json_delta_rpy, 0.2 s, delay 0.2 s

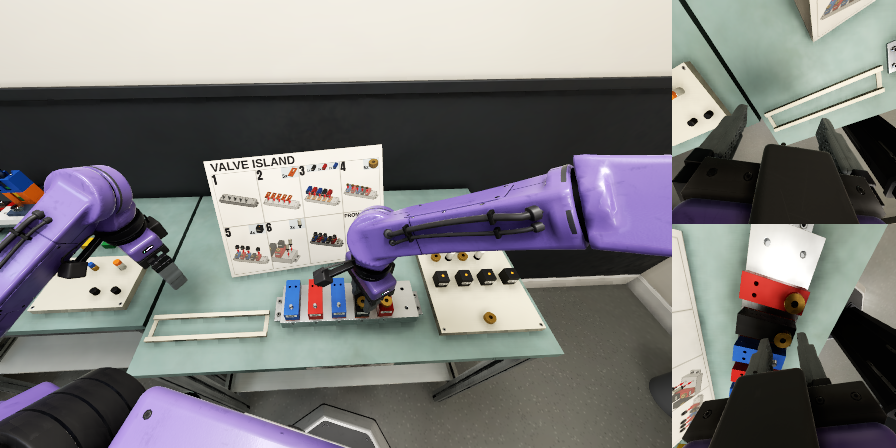R 374 21 103, 0 0 -100, -73 -69 0, 34. L 311 437 148, 0 0 -100, -32 -95 0, 92. Base. Head 14 49. Camera 126 20 610, 64 16 -75, 25 -97 0

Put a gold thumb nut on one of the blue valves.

{"right": {"position": {"x": 7.8, "y": -35.5, "z": 0.3}, "rotation": {"roll": -0.5, "pitch": -0.1, "yaw": 16.4}, "grip": 0.41}}
